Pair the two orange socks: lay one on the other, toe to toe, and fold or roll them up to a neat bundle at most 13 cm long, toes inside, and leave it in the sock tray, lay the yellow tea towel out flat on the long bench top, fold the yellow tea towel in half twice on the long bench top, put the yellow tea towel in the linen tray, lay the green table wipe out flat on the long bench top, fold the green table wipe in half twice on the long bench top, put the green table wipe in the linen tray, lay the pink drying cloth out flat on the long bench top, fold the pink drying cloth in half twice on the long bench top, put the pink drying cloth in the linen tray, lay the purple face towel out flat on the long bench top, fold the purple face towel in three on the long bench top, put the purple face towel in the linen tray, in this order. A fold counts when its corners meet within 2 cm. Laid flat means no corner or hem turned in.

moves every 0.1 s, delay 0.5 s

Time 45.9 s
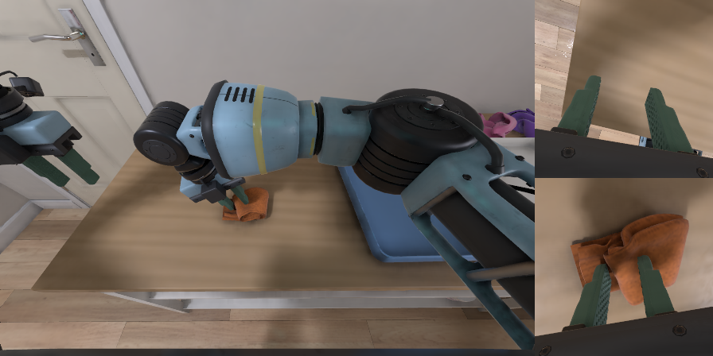C549 R483588310534594507592465519028e541532295 L411565307500600500600500509045e363524249 E500549

R522480506498503511507e542474503
R529484505498504512500
R532488503498504512506
R533491501498504509500
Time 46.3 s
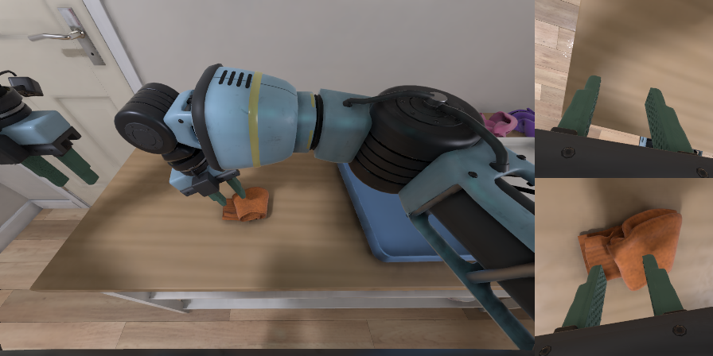C549 R482577309530595506593469518044e542526294 L411564307500600500600500509045e363524249 E500549

R533492500499505506506
R534493499499506504500e540498495
R534494500499506504507
R535495500500505504500
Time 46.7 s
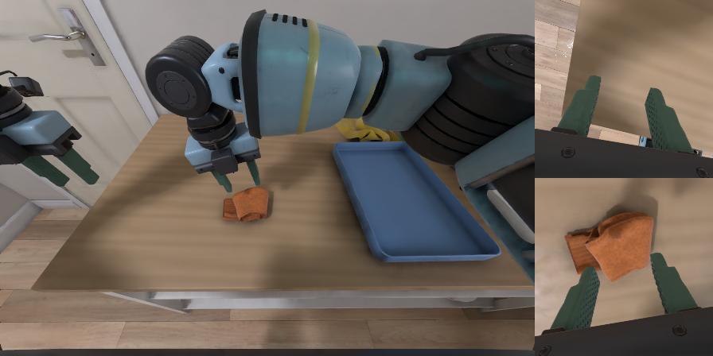C549 R493570311514599503598486513057e562521296 L411564307500600500600500509045e363524249 E500549

R535496498500505504500
R529497498499504503500
R520498500499503501500
R510500500
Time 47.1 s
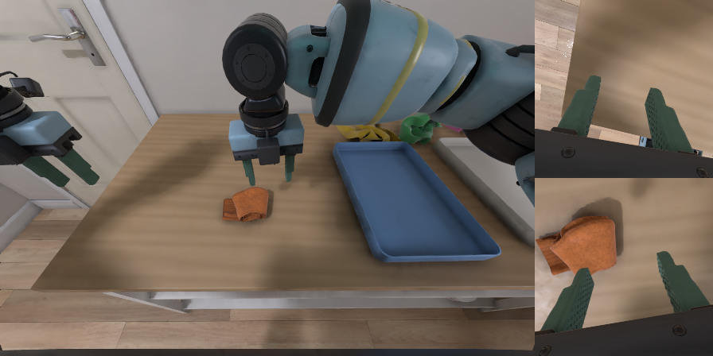C549 R506567311506600501600494507069e580520294 L411564307500600499600500509045e363524249 E500549

R503501500500500500500
hold
R500500500
hold
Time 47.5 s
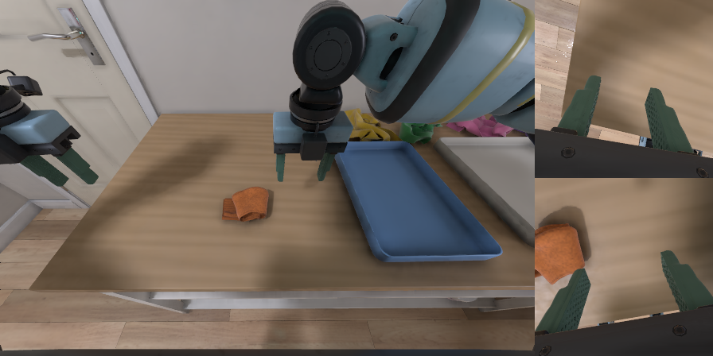C549 R519565311501600500600499500070e594522291 L411564307500600500600500509045e363524249 E500549

R497500499500497500500
R493500499501492499497
R489501499501487498507e488496504
R486501498501484498500
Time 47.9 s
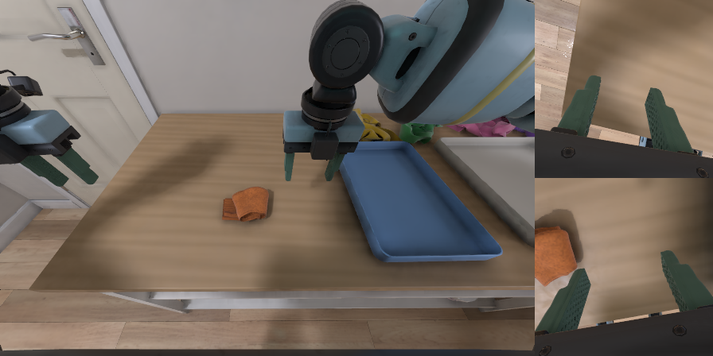C549 R521565311501600500600499500070e595522290 L411564307500600499600500509045e363524249 E500549

R485502498501483498500
R486503498502482498495
R487503498502482498500
R487503497502483498500
R487503498502483498500
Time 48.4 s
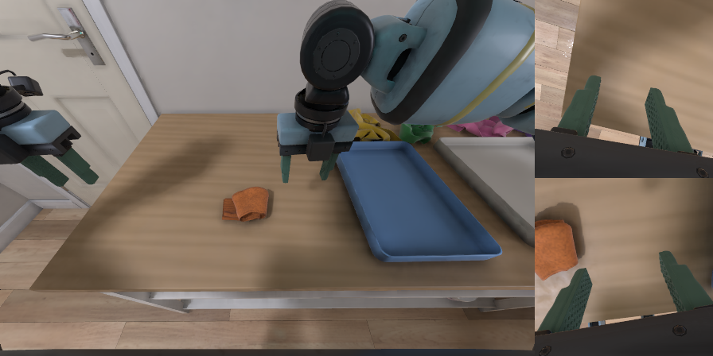C549 R517567310503600502599497517067e590522292 L411565307500600500600500509045e363524249 E500549

R487503498501482498496
R487504498501482498500
R488505498501483498500e489499502
R488506497502483498500
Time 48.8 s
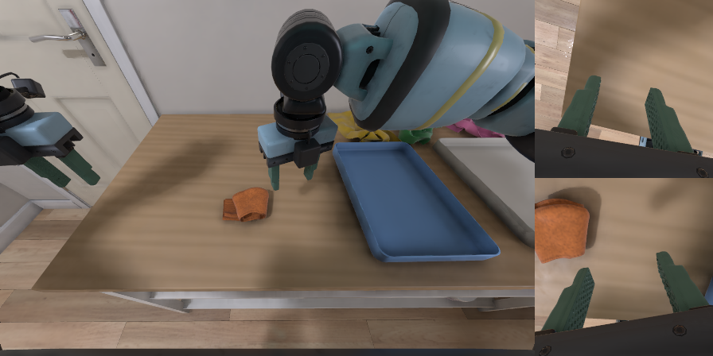C549 R512568309505600505592494539062e584522294 L411565307500600499600500509045e363524249 E500549

R488506497502482499495
R489507497501482498500
R490507497501482498500
R490507497502483498500
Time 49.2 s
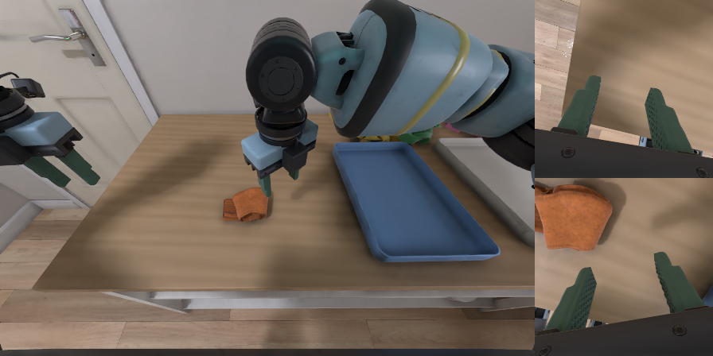C549 R506569308506599508578490562058e579523295 L411565307500600499600500509045e363524249 E500549

R489507497502483498496
R489507497502482498500
R489508497501482498500
R490510497501483499500e493502501
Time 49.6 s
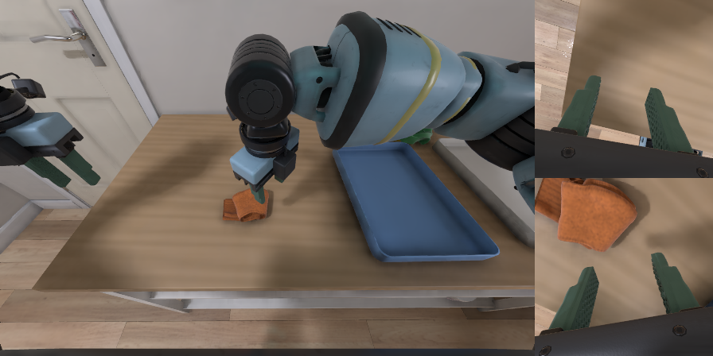C549 R502572307506599512558487580053e575524296 L411565307500600499600500509045e363524249 E500549

R490512496502483500493
R490515496502482500500
R490517496502482500500
R493522498502486500500
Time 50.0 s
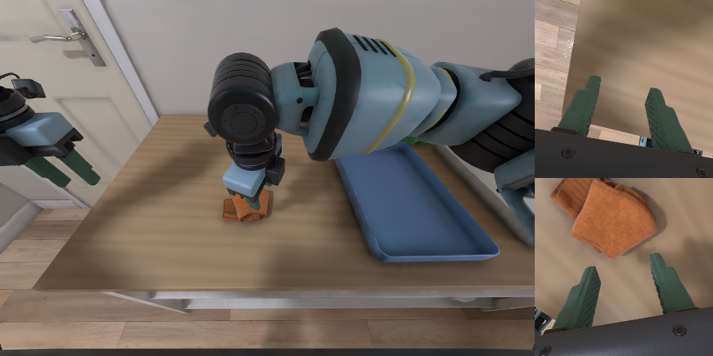C549 R497575306506599516534483592049e570526297 L411565307500600499600500509045e363524249 E500549

R497526501501491500500
R499524501500495500500
R501517501
R501509500
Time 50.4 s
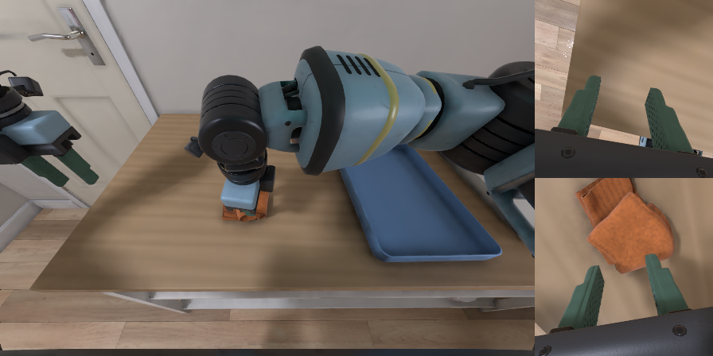C549 R493580304502598519509480598042e568528297 L411564307500600500600500509045e363524249 E500549

R500504500
hold
hold
hold
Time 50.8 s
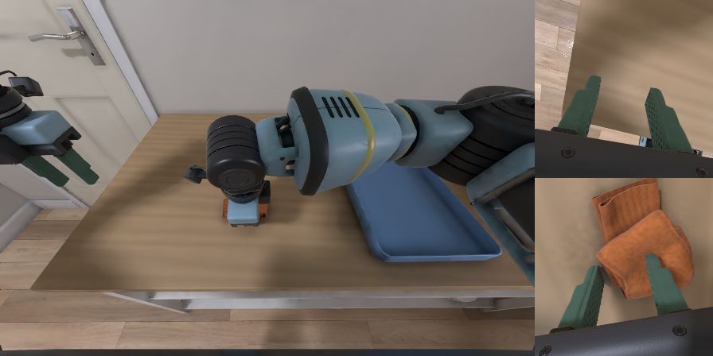C549 R492591304499598521497479598042e568533298 L411564307500600500600500509045e363524249 E500549

hold
R500503501499500500494
R500503503499500500488
R500504504
R500505502499500500494
R500505502
R500505502499501499493
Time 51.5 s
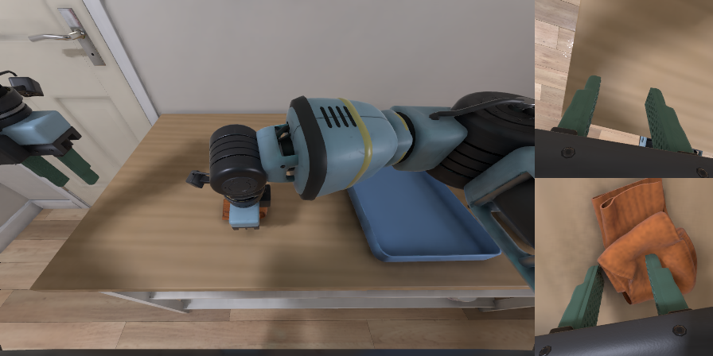C549 R492591305499598522497478598042e568534298 L411564307500600500600500509045e363524249 E500549

R500505503
R500506502498500500492
R500506503e501500500
R501507503499500500494
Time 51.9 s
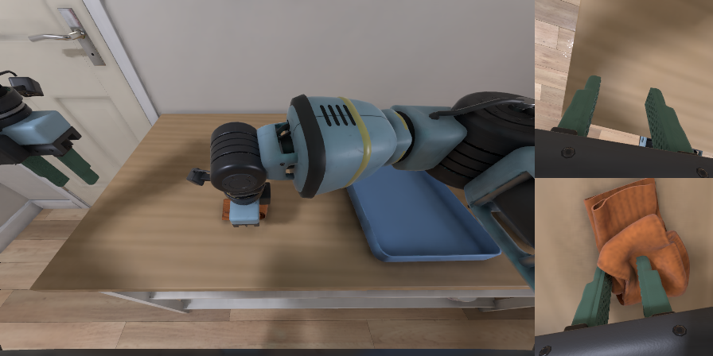C549 R492591306499597522497478597025e569534298 L411564307500600500600500509045e363524249 E500549

R501507504
R501507504498500499495
R501507504498500500495
R501508504
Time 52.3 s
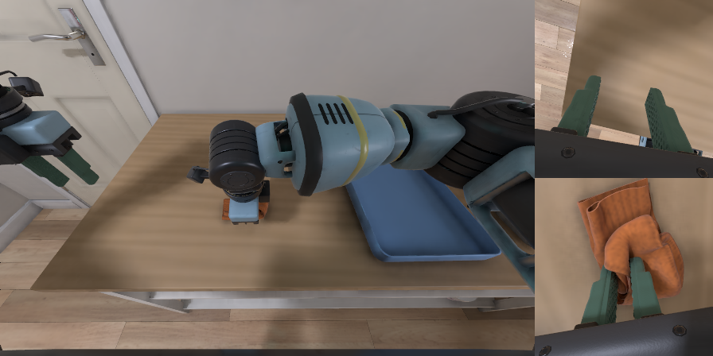C549 R492591308499597522497478597014e568533298 L411564307500600500600500509045e363524249 E500549

hold
hold
hold
hold
